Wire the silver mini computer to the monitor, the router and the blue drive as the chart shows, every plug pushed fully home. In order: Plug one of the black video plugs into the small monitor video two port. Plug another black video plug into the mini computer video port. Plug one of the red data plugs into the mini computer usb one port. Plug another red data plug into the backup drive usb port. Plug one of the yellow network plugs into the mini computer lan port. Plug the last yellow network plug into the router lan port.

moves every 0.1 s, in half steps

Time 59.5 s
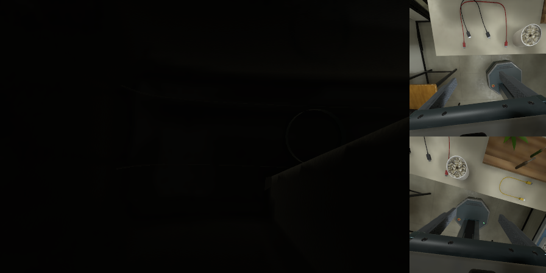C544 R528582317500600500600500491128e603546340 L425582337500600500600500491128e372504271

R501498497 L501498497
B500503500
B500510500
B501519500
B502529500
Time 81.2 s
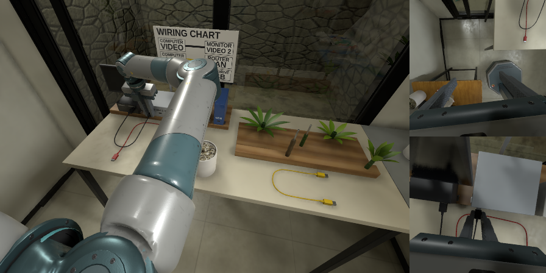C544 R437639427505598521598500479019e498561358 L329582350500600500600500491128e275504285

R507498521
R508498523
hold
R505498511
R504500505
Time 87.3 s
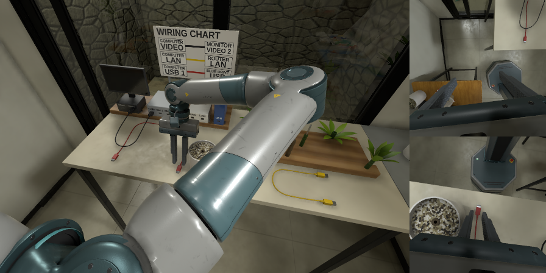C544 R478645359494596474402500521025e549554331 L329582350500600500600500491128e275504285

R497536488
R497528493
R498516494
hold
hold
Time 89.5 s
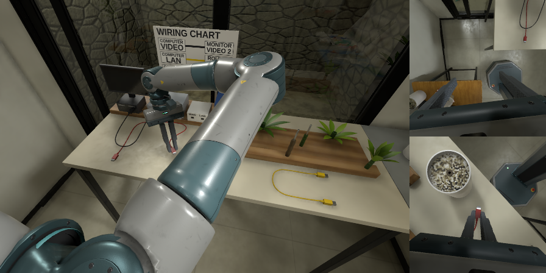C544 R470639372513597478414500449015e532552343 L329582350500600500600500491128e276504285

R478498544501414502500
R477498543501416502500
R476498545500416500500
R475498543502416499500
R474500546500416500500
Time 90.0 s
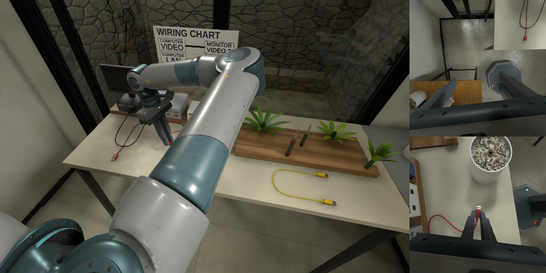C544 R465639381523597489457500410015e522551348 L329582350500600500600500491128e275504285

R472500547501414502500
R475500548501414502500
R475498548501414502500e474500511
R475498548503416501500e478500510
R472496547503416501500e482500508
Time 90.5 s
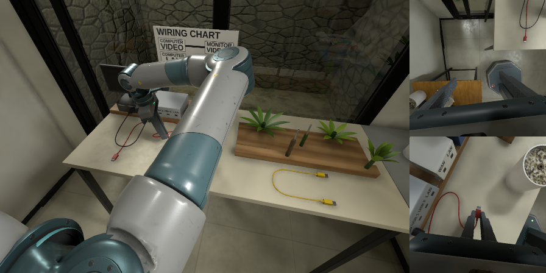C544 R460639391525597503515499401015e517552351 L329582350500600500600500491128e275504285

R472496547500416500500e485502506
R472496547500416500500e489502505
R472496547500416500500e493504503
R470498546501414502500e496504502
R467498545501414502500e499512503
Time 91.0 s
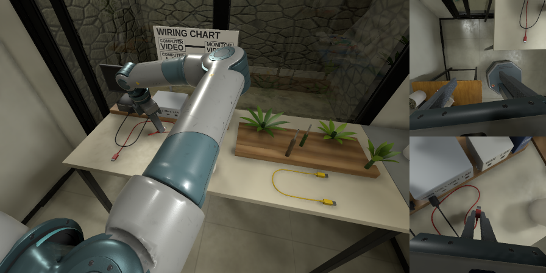C544 R454639401518597516568499426015e515552352 L329582350500600500600500491128e275504285

R467498545501414502500e499512503
R467498545501416502500
R468500551500422500500
R467500560500432500500
R475500563500454500500
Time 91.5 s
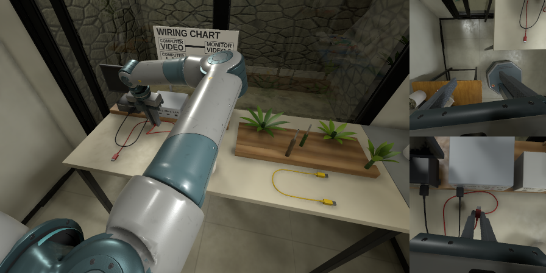C544 R447639412507597522596499472015e513555353 L329582350500600500600500491128e275504285

R485500561503474501500
R497498554
R503498542
R505498526
hold
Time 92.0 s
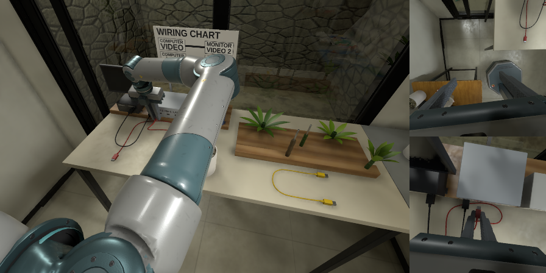C544 R446639421505597523598500479015e509557355 L329582350500600500600500491128e275504285

hold
hold
hold
R504498505
R507500512
R507500517
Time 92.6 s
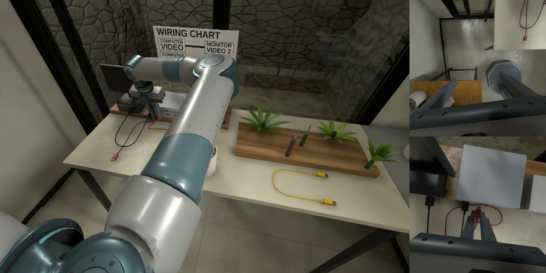C544 R446639423505597524598500479015e509557355 L329582350500600500600500491128e275504285

R506500515
R506498513
R505498511
R506498513
R505500517
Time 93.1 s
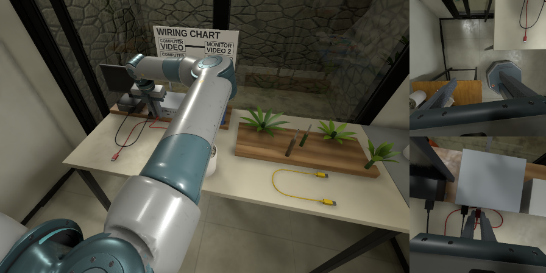C544 R447639425505597523598500479015e508558355 L329582350500600500600500491128e275504285

R508500523
R508500525
R507500521
hold
R505500511
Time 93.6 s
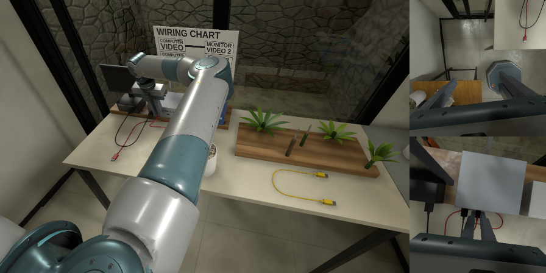C544 R447639427505598521598500479015e506559356 L329582350500600500600500491128e276504285

R504500505
R503500501
R504500498
R503500497
hold
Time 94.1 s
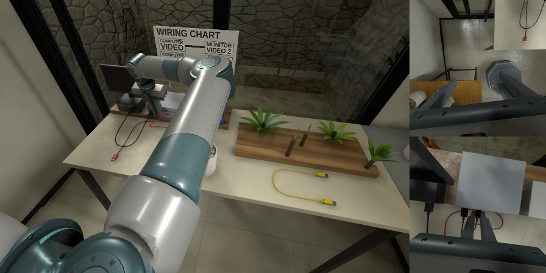C544 R447639427505597523598500479015e507559356 L329582351500600500600500491128e276504285

hold
hold
R503500501
R503500503500500500514
R503500503500500500511
hold
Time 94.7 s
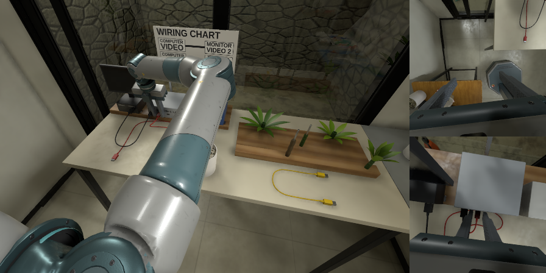C544 R447639427505597524598500479028e507559356 L329582350500600500600500491128e275504285

hold
R500494496
R499478492
R496460486
R490446476500506500500
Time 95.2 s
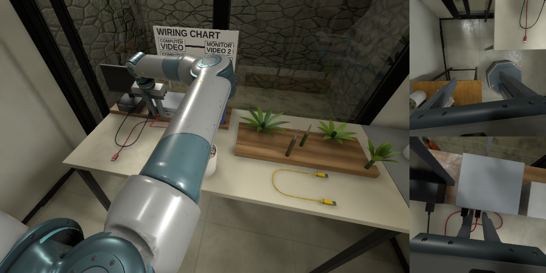C544 R447637426505597524598500479026e507557355 L329582350500600500600500491128e275504285

R482440464500512500500
R478450455500532500500
R478464453502552499500e468464503
R478478455502568499500e457468506
R477488458502578499505
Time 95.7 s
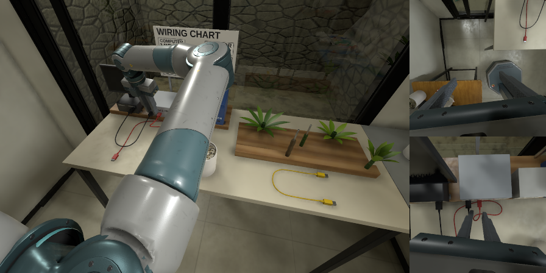C544 R443628419511597522590500456026e504550355 L329582350500600500600500491128e275504285

R478494459502580499500
R480498459501582497500
R480498459501582497500
R480500459501582497500
R476502456501582497500
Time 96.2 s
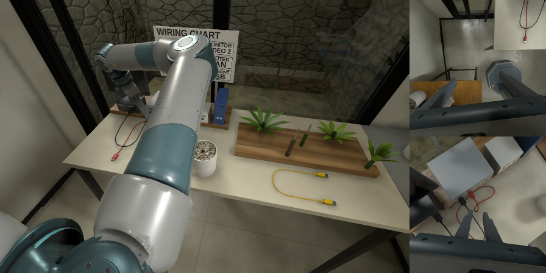C544 R438628411523596514552500415031e494547357 L329582350500600500600500491128e276504285

R476504456501582497500
R476504454501582497500
R474504455501582497505
R474504455501582497500
R474504455500582496500
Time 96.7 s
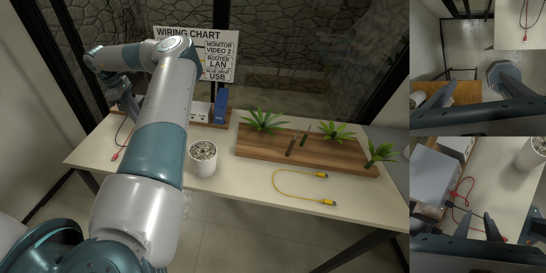C544 R433629402528596499497500400036e485549358 L329582350500600500600500491128e276504285

R472504455498582496500
R472504455498582496500
R470502456499582498500e473506503
R468502457499582498500
R468502457499582498503
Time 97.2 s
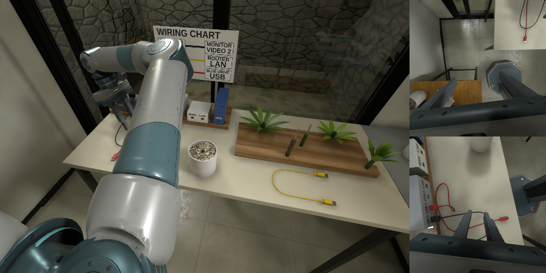C544 R427630394525595483443500417036e480550359 L329582350500600500600500491128e276504285

R468504457499582498500
R468506457497582499497
R467506458497582499500
R467506460497582499500
R467506460497582499500
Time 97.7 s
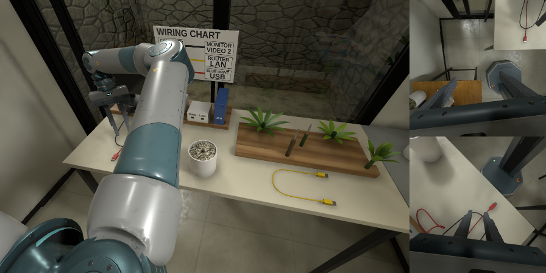C544 R420632386513595470408500461034e481551359 L329582350500600500600500491128e276504285

R469508459497582499500
R469512459496580502500
R471522458496572502500
R474532461496558502500
R482538469498538501500
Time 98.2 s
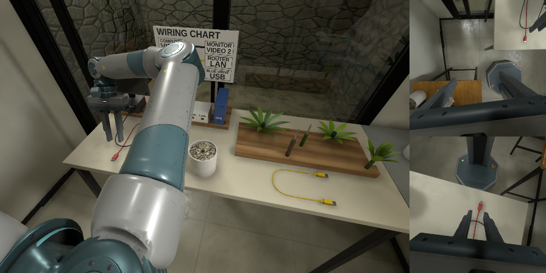C544 R413635378496594466401500513034e488552359 L329582350500600500600500491128e276504285

R490536476
R495524485
hold
hold
hold
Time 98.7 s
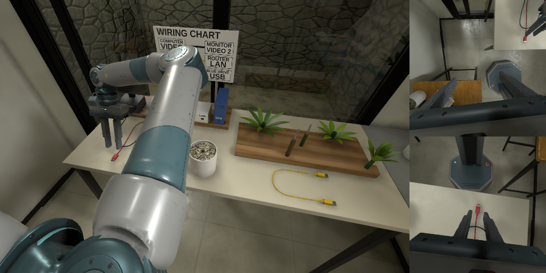C544 R412640375493594466402500521034e489554359 L329582350500600500600500491128e276504285

hold
R501514493e496506502
R501530487e494510502
R499542483e493518503
R498544481e497526503
R498536486e495526504
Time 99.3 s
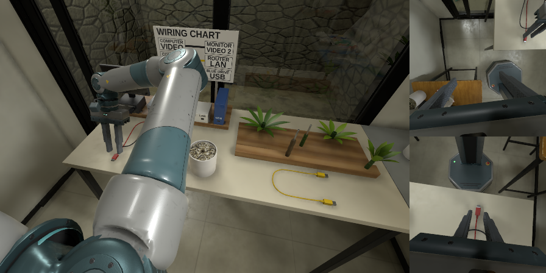C544 R411646374493594466402500521034e489556359 L329582350500600500600500491128e276504285

R499526487
R500516491
hold
hold
R501498497500500500466
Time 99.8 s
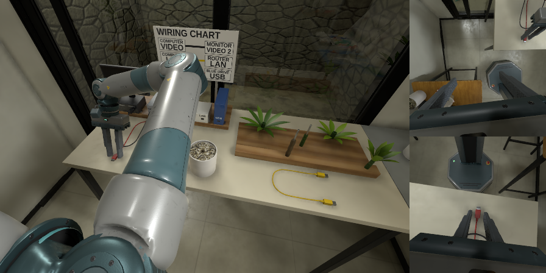C544 R411650372493594466402500521034e489558359 L329582350500600500600500491128e276504285

hold
hold
hold
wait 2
R504480498
R510462498500498500500
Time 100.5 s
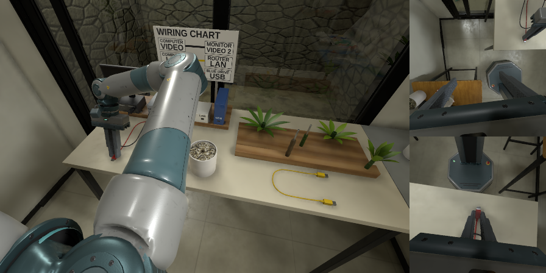C544 R411649372493594466402500521015e489558359 L329582350500600500600500491128e276504285

R532446497500492500500
R557442495500482500500
R579456492500462500500
R590474492500444500500
R595494492500428500500
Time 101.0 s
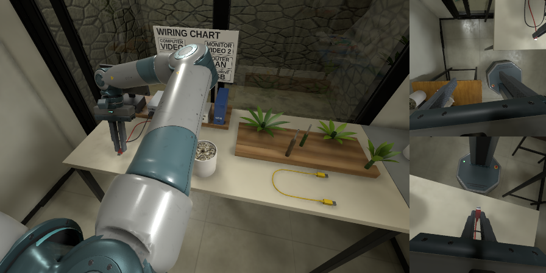C544 R422640371498594466400500504015e496553357 L329582350500600500600500491128e276504285

R594502496499422498500
R593502499499418498500
R593502503499418498500
R593498508499418498500e529494492
R591496513500418500500e531492491
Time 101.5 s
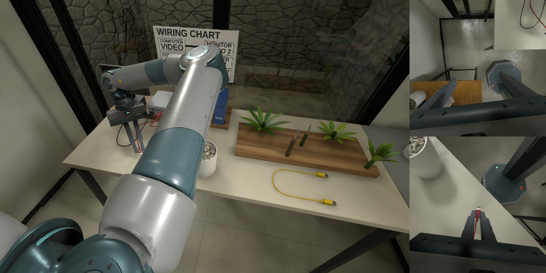C544 R440641372517594470413500450015e502553356 L329582350500600500600500491128e275504285

R590496518500418500500e532486488
R589496525500418500500
R587494530500416500500
R584490533499416498500
R583490536499416498500
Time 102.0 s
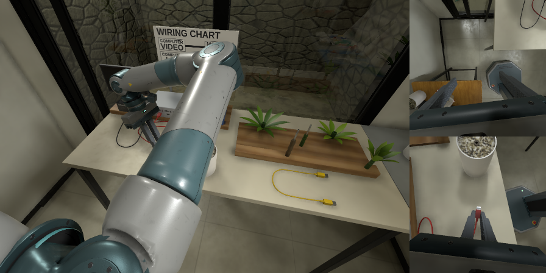C544 R458640377530594484455500411015e511550353 L329582350500600500600500491128e276504285

R582490539502418499500
R582490539502418499500
R581490537500418500500
R579492536500418500500e571488463
R578494534500418500500
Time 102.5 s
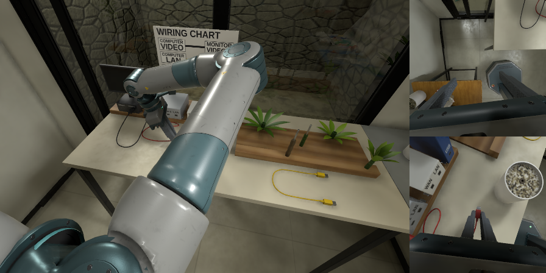C544 R474639385534594503510500401015e524548347 L329582350500600500600500491128e275504285

R578494534500418500500
R579496531502418499500
R578496529502418499500
R575498528502418499500
R575498528500416500500e586510432
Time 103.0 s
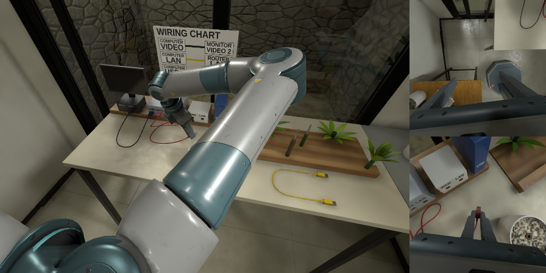C544 R489638391526594522563500422015e541548336 L329582350500600500600500491128e275504285

R577500528500418500500e586510426
R579500527502418499500e582514423
R581500526502422499500e578520423
R584500527502434499500e566518430
R582500528502452499500
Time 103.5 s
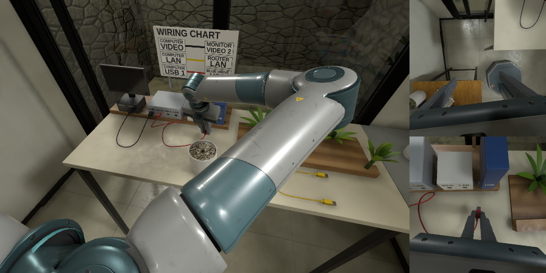C544 R505638397511594532594500466015e558551320 L329582350500600500600500491128e275504285

R566500537502472499500
R548500545
R528500545
R517500539
R508498525
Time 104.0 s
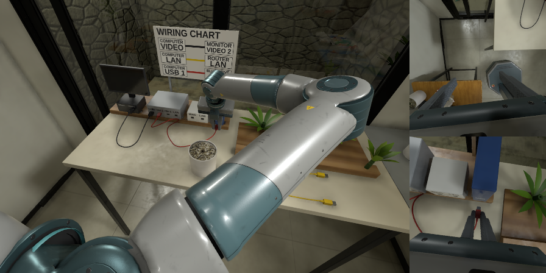C544 R515639405507594534598500478015e560553318 L329582351500600500600500491128e275504285

hold
hold
R500498500500500500500
hold
R499498498
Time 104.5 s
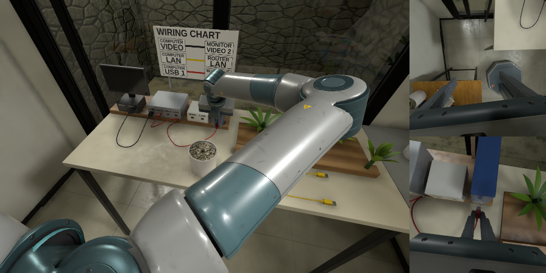C544 R515639407507594534598500478015e560553318 L329582350500600500600500491128e275504285

R500498500
R501498506
R503498512
R504498514
R504498514
